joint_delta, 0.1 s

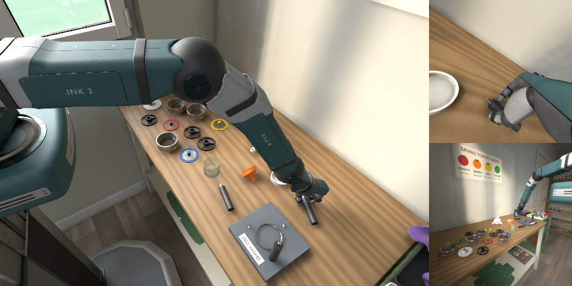R joints 18 83 66 -5 0, 704 -189 20, 0 0 -100, 95 -30 0, 16, tips 15 26 124, 15 69 125, 7 45 62. Torso joints 823. Camera 259 -436 718, 30 62 -72, 90 -43 0

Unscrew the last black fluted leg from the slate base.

R499478519504500499t500500500i500501500m500499506
